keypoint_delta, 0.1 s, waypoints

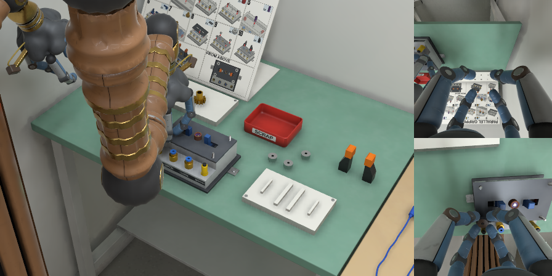R -97 1019 1195, 1 100 0, 14 0 -99, 26, tips 0 -23 179, 23 0 179, 0 23 179, -23 0 179. L -333 881 1280, 26 88 39, -94 33 -12, 50, tips 0 35 179, 35 0 179, 0 -35 179, -34 0 179. Base. Camera 1102, 0 66 75, 100 0 0

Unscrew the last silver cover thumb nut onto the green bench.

R500500500503500480497500520t500504498i494500497m500493497r507500497 L500500500505498500496501500t500500499i500500500m500500500r500500500 B500500500
